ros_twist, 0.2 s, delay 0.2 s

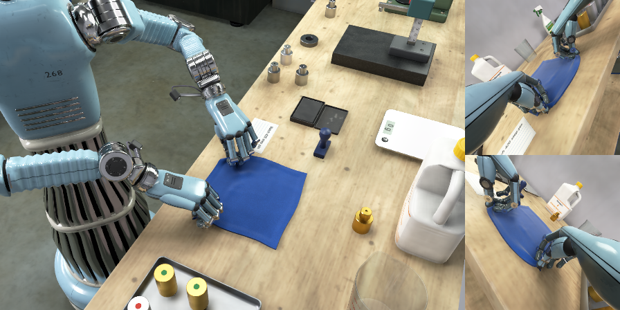R 447 290 16, 0 0 -100, 38 92 1, 0, tips 15 78 124, 25 89 126, 6 91 126, -11 90 122, -28 93 106. L 301 414 17, 1 0 -100, -97 -24 -1, 1, tips 16 -79 126, 25 -95 126, 6 -98 127, -11 -90 122, -28 -93 106. Camera 1033 177 825, -66 22 -72, 32 95 -1

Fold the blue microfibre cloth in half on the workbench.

right_twist: {linear: {x: -0.003, y: -0.006, z: 0.167}, angular: {x: -0.06, y: 0.03, z: -0.04}}
right_gripper: {position: 0.000}
right_thumb: {thumb_x: 0.000, thumb_y: 0.000, thumb_z: 0.000}
right_index: {index_x: 0.000, index_y: 0.000, index_z: 0.000}
right_middle: {middle_x: 0.000, middle_y: 0.000, middle_z: 0.000}
right_ring: {ring_x: 0.000, ring_y: 0.000, ring_z: 0.000}
right_little: {little_x: 0.000, little_y: 0.000, little_z: 0.000}
left_twist: {linear: {x: 0.010, y: 0.013, z: 0.173}, angular: {x: -0.01, y: 0.12, z: -0.20}}
left_gripper: {position: 0.000}
left_thumb: {thumb_x: 0.000, thumb_y: 0.000, thumb_z: 0.000}
left_index: {index_x: 0.000, index_y: 0.000, index_z: 0.000}
left_middle: {middle_x: 0.000, middle_y: 0.000, middle_z: 0.000}
left_ring: {ring_x: 0.000, ring_y: 0.000, ring_z: 0.000}
left_little: {little_x: 0.000, little_y: 0.000, little_z: 0.000}
